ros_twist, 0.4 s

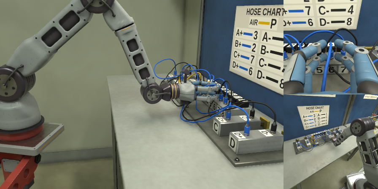R 515 -718 105, 34 -94 -2, -94 -34 1, 16, tips 18 -16 147, 18 16 147, -18 16 146, -18 -16 147. Base. Camera -469 -620 402, 93 18 -32, 19 -98 0

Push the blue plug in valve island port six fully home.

twist: {linear: {x: 0.013, y: -0.034, z: -0.009}, angular: {x: 0.00, y: 0.00, z: 0.00}}
gripper: {position: 0.017}
thumb: {thumb_x: 0.000, thumb_y: 0.000, thumb_z: 0.000}
index: {index_x: 0.000, index_y: 0.000, index_z: 0.000}
middle: {middle_x: 0.000, middle_y: 0.000, middle_z: 0.000}
ring: {ring_x: 0.000, ring_y: 0.000, ring_z: 0.000}
cmd_vel: {linear: {x: 0.000, y: 0.000}, angular: {z: 0.000}}
